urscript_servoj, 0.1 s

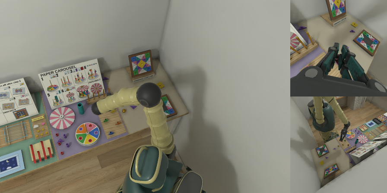R joints 164 3 3 130 119 63 -37, 528 -383 983, -7 -75 -66, -99 10 -1, 10. Torso joints 480. Base. Camera 63 311 2452, 18 -49 -85, -87 -49 10
servoj([2.8577, 0.0437, 0.0497, 2.2742, 2.0709, 1.0928, -0.6488])
rq_move(232)
set_torso([0.480])
set_base([0.000, 0.000, 0.0000])

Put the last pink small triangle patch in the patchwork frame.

servoj([2.8708, 0.0686, -0.0368, 2.3234, 2.0597, 1.0912, -0.6067])
rq_move(255)
set_base([0.000, 0.000, 0.0003])
